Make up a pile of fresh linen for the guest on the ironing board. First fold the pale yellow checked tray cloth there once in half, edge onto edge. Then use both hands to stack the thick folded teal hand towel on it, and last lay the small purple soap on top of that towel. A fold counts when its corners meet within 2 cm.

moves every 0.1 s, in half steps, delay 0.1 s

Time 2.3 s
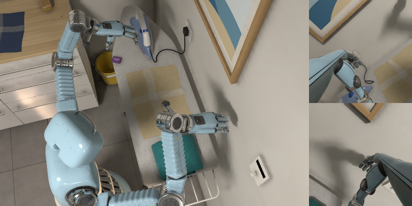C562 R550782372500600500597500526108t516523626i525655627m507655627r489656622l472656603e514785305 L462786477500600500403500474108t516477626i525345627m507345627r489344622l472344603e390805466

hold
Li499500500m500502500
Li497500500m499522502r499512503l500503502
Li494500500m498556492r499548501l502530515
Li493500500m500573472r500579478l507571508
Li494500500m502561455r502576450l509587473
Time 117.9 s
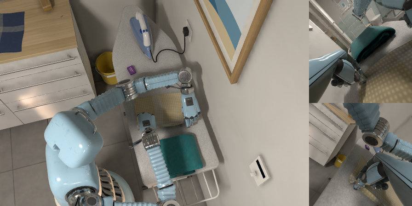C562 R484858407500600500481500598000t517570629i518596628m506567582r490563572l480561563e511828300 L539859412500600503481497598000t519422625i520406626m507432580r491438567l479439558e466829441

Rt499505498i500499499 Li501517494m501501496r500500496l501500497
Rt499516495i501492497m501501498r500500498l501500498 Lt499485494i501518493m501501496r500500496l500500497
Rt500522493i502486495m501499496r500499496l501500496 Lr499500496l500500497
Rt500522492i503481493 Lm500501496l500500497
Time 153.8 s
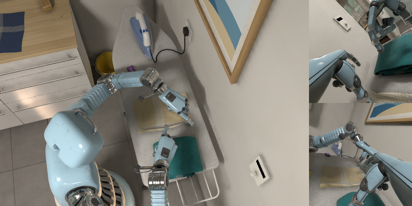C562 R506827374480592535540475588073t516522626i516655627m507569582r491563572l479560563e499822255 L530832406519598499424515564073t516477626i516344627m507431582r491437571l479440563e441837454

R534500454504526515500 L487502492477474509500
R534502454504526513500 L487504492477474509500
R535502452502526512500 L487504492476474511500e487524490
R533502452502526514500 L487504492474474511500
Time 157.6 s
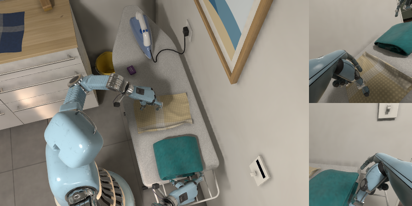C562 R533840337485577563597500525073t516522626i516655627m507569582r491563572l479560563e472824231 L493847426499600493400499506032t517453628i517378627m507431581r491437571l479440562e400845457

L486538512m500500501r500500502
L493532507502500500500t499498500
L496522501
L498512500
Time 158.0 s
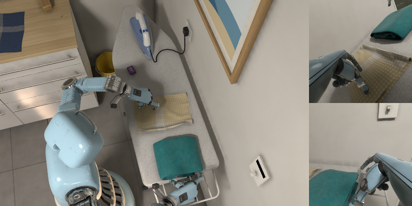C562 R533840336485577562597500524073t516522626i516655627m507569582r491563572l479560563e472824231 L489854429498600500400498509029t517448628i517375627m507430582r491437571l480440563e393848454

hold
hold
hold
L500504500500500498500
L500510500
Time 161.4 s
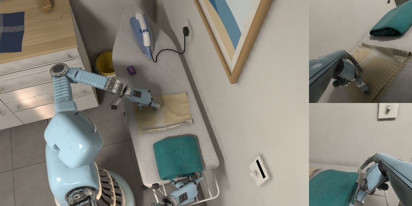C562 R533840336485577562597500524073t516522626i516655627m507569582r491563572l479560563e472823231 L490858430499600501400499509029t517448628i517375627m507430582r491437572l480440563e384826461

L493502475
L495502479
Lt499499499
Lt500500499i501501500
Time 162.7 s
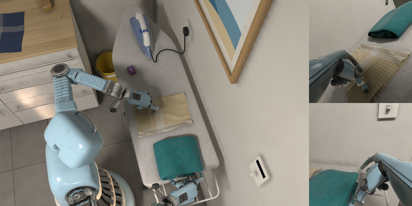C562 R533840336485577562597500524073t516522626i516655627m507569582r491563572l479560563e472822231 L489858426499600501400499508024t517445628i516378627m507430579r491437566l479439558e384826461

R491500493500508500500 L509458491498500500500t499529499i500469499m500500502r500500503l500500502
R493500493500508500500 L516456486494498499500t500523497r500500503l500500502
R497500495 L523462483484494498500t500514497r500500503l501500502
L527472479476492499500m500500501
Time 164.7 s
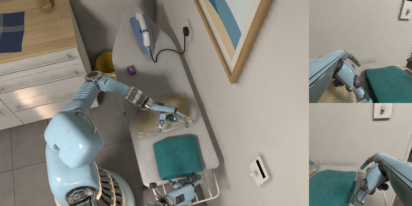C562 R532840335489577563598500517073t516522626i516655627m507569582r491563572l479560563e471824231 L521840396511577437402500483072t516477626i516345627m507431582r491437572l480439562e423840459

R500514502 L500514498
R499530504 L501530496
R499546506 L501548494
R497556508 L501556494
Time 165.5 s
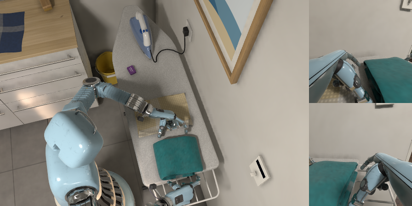C562 R532855337489577563598500517073t516522626i516655627m507569582r491563572l479560563e467836233 L521855394511576437401500483072t516477626i516345627m507431582r491437572l480439562e418848455

R500510502
hold
L500500500
hold
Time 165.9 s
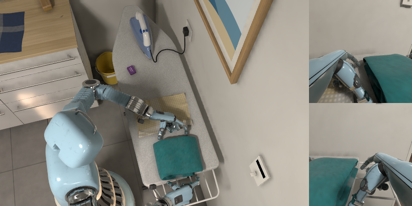C562 R531858337489577563598500517073t516522626i516655627m507569582r491563572l479560563e466838234 L521858394511577437401500483072t516477626i516345627m507431582r491437572l480439562e417850454

R500500500
hold
R499500504 L498500498
R497500510 L501500492
R496500512 L502500486
R496498514 L502498486
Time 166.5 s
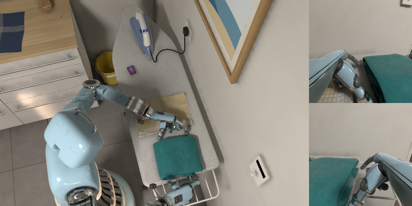C562 R531859338489577563598500517073t516522626i516655627m507569582r491563572l479560563e467839235 L521858393511577437402500483072t516477626i516345627m507431582r491437572l480439562e418850453

R496498516t500501500 L502498486
R496500518 L502498482
R496498516 L502498484
R496498512t501500500 L502498488
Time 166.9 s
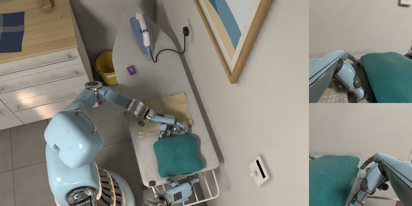C562 R531859341489577563598500517072t516523626i516655627m507569582r491563572l479560563e469841237 L522858390511577437401500483073t516477626i516345627m507431582r491437572l480439562e420852452

R499496508 L501496492t501501500
R499492504 L501492496
R500484500i501500500 L500484498
R498478500 L498478500t501500500
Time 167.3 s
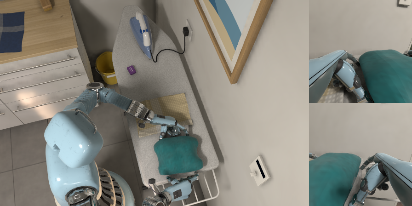C562 R531858343489577563598500517072t516523626i516655627m507569582r491563572l479560563e470842239 L522858388511577437402500483073t516478626i516345627m507431582r491437572l480439562e422853451

R498474500t501499500 L498474500
R500470500 L500470500
R500470500 L500470500
R500474500e514480498 L498474500i501499500
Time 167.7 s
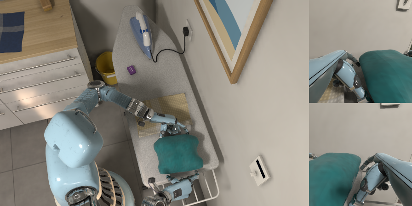C562 R531852343489577563599500517073t516522626i516655627m507569582r491563572l479560563e473840238 L522852388511576437402500483073t516477626i516345627m507431582r491437572l480439562e424850452

R498482500e508484497 L500480500
R500490500i500501500e504492499
hold
hold
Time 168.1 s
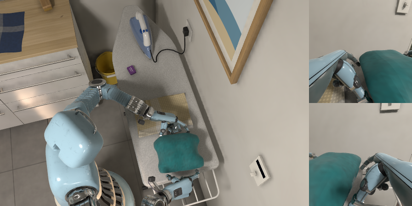C562 R531848343489577563598500517073t516522626i516655627m507569582r491563572l479560563e475836238 L522848388511577437401500483073t516477626i516344627m507431582r491437572l480439562e426848453

hold
R494500511t500501500 L495500509
R491500525 L491498521i501500500
R489498539 L487498537500498500500
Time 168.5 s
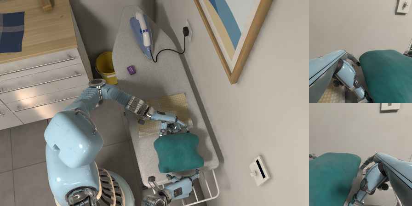C562 R530849343489577563599500517073t516522626i516655628m507569582r491563572l479560563e475837239 L522848389511577437401500483073t516477626i516344627m507431582r491437572l480439562e425848454

R485498548 L483498548
R481498562500498500500 L480500560i500501501
R478498574t501499500 L476498571
R475498583 L473498583500498500500
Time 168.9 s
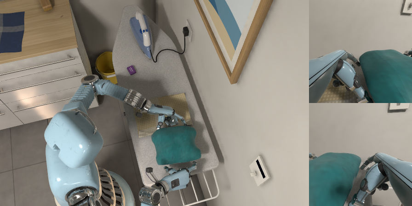C562 R527848354488576563598500518072t516523626i516655628m507569582r491563572l479560563e483844249 L519848399512577437402500482073t517477626i517345627m507431582r491437572l480439562e416844458

R472498591500498500500e549528601 L470498591
R471498595i501500499e544520607 L469498593i500500499
R471498595e536516610 L469498593
R471496595500498500500 L469498593500498500500i500499499
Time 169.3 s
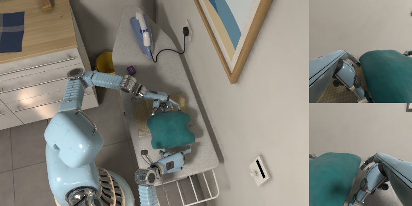C562 R522848374488577563598500519073t516523626i516655627m507569582r491563572l479560563e493850271 L513848419512577437402500481073t517477626i516346628m507431582r491437572l480439562e400835462

R471496593 L470498591t499500500
R473500583500498500500 L473500583500498500500
R476504571 L476506571
R485516548i500500501e498504544 L481518548
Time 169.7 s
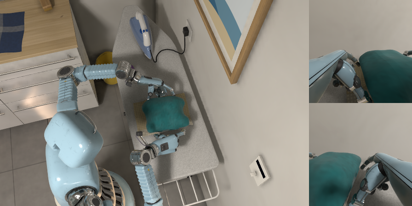C562 R516848394487577563598500520073t517523626i517655627m507569582r491563572l479560563e497852293 L507847439513576437402500480073t516477626i516345627m507431582r491437572l480439562e390832461

R492528527 L490530527t501500500
R496528512 L497532510
R498524502 L498526500
R499516494t499500500 L498516502
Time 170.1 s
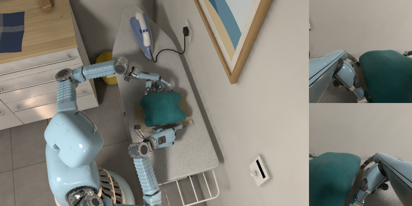C562 R514853402487577563598500520073t517523626i517655628m507569582r491563572l479560563e496854299 L504853447513576437402500480073t516477626i516345627m507431582r491437572l480439562e388835459

R502510488i499500500 L497510506t501501500
R504508486 L497508510
R504508486t501500500 L496508514
R502504484 L496506514
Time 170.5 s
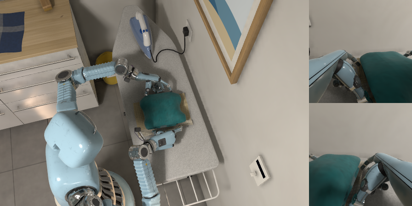C562 R514856400487577563598500520073t515522626i515655628m507569582r491563572l479560563e495856296 L504856448513577437402500480073t516478626i516345627m507431582r491437572l480439562e388837459

R502502482i501500500 L496504516
R504502484 L496500514
R504502486 L498500514
hold
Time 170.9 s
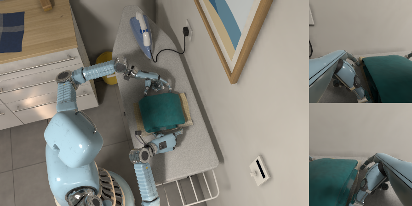C562 R515857396487576563598500520073t517523626i516655628m507569582r491563572l479560563e494857292 L503857452513577437402500480074t517478626i516345627m507431582r491437572l480439562e388837458

hold
L498500500t499499500
hold
R501500496 Lt500494500i500506500
R500494488e506492489 L497494510t500492502i500512500
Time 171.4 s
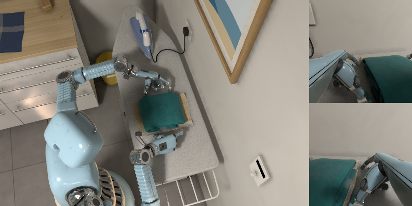C562 R515857396487577563598500520073t517523626i516655628m507569582r491563572l479560563e494857291 L503857453513577437402500479072t516477627i516345627m507431582r491437572l480439562e388838458

R501484480 L493484519t500490501i500512500
R503468478 L493466523t500490500i500512500
R503454478 L493450523t500487500i500512500
R503438478 L489434525i500512500
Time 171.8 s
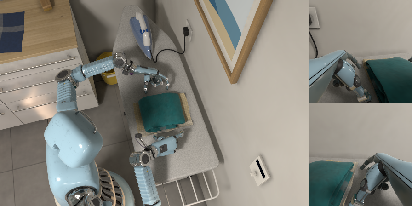C562 R516852392487576563598500520073t517523626i516655628m507569582r491563572l479560563e495854289 L502852457513577437402500479052t516465627i516360627m507431582r491437572l480439562e388836459

R505426475e532458502 L484424526502500500500i500512500
R509422463494498499500 L476438529510496503500i500505500
R511426449488496496500 L465460534519492509500t500496498i500505500
R512438439486496496500 L455480536527490512500t500495499i500502500
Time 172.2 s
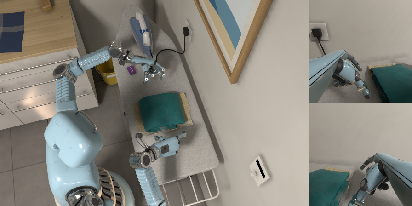C562 R517837384487578561598500521073t517523626i516655628m507569582r491563572l479560563e502846289 L497838464513580442403500477040t516458628i516373627m507431582r491437572l480439563e387828462

R513452437484494496500 L450494540531488512500t499500500
R513464445484494496500 L446504541531488512500t500498500i500504500m500501496r500500497l500500497
R510470455486496496500 L444506541531488512500t500495500i500501500m500501500r500499500l501500500
R509480467490498499500 L444506543533488512500t500495500
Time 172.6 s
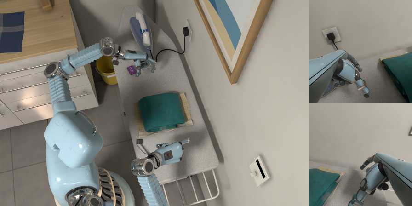C562 R520827371487585552597500525073t517523626i516655628m507569582r491563572l479560563e506836281 L486838474511592462405498468035t516455628i516376627m507431581r491437570l479439561e379822461

R505486476494500499500 L444506543533488512500t500495500i500498500m500500501l501500502
L446508541531488512500t499500500i500499500
L450510538531488512500t499499500i500502500m500501497r499500497l500500498
R500500500 L457514533529488512500i500501500m500500499r499500500l501500500
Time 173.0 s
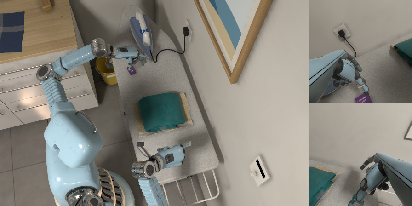C562 R520825367487587548597500525073t517523626i516655628m507569582r491563572l479560563e506832278 L474839484505599486409499458031t516451628i516375627m507431582r491437572l480439563e371821457

L466520526523492509500t500497500i500502500m500501497r499500497l500500498
L477534517513496506500t500497500i500498500m500500501r500500501l501500501
L484544512
L491540505
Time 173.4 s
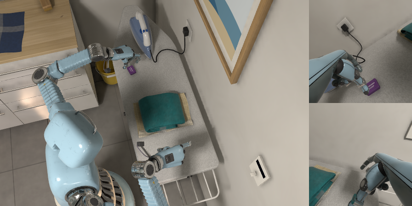C562 R520825367487587548597500525073t517523626i516655628m507569582r491563572l479560563e506832278 L468845490500600500411500453029t516449628i516376627m506431581r490437571l479439562e365822454

L498528500e491506493
L500514498
hold
hold
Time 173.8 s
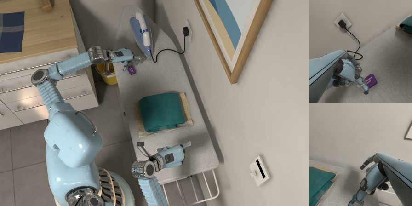C562 R521825367487587548597500525073t517523626i516655628m507569582r491563572l479560563e506832278 L467850491500600500411500454029t517448628i516375627m506431582r491437572l480439562e364824452

L500510500
L500520500
L500526500
L500528500
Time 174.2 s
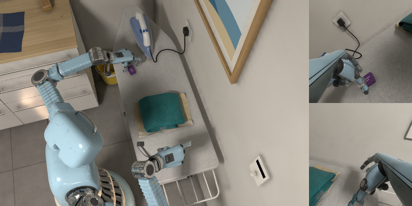C562 R521825367487587548597500525073t517523626i516655628m507569582r491563572l479560563e506832278 L467854491500600500411500453029t517448628i516375627m506431582r491437572l480439562e364825452

L498524500
L498514500
L500506498
hold
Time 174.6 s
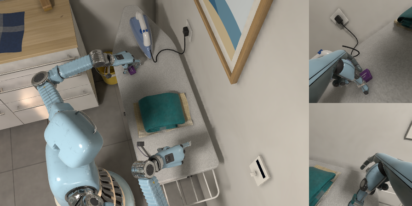C562 R521825367487587548597500525073t517523626i516655628m507569582r491563572l479560563e506832278 L467858491500600500411500454029t517448628i516375627m506431582r491437572l480439562e363827451

hold
hold
Lt500488499i500512500
hold
Lt500488499i500512500
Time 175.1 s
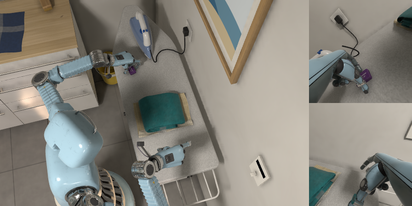C562 R521825367487587548597500525073t517523626i516655628m507569582r491563572l479560563e506832278 L467858491500600500411500454021t517443628i516381627m506430582r491437572l480439562e363828451

Lt499495499
Lt499500500i500501500
Lt499495500i501507499m501501498r500500498l500500499
Lt500488499i502515497m501501496r500501496l501500497
Lt500482497i503521495l501500496
Li503520496r500500496
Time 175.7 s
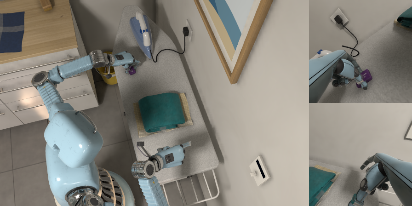C562 R521825367487587548597500525073t517523626i516655628m507569582r491563572l479560563e506832278 L467858491500600500411500454011t517437627i516388627m507430581r491437570l479439561e363828451

Lt500483497i503520496m500501496r500500496l501500497
Lt500485497m500501496r500500496l501500497
Lt500486498i502518497r499500496l500500497
Lt500487498m501501496r499500496l500500497
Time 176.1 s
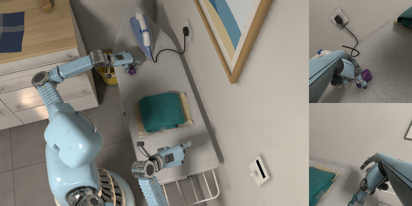C562 R521825367487587548597500525073t517523626i516655628m507569582r491563572l479560563e506832278 L467858491500600500411500454009t517435627i517388627m507431580r491438565l480439557e363828451

L500490500i502517497m501501496r499500496l500500497
L500476500t499488498i502516497l500500497
L500456500r500499497l500499497
L498442500t499489498
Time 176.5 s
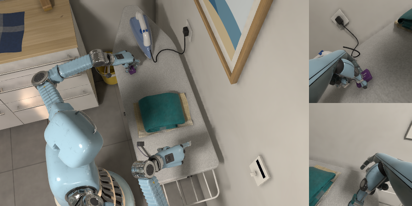C562 R521825367487587548597500525073t517523626i516655628m507569582r491563572l479560563e506832278 L467856491500600500411500453009t518435627i516388627m507431579r491439561l479439553e364827451

L503428492
L513418480i502515497r499498499
L525424461500502500500t499489499
L541446437500506500500t499490499m500501496r499498499
